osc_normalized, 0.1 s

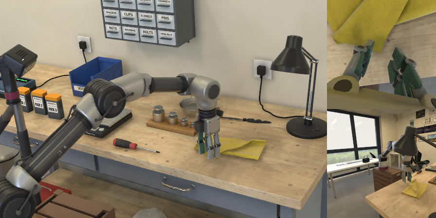R 565 603 940, 1 0 -100, 89 -45 1, 41. Camera 1409 -929 1942, -51 75 -43, 85 53 -7

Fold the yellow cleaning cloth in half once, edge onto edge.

[-0.003, 0.001, -0.034, 0.000, 0.000, 0.000, 0.39]
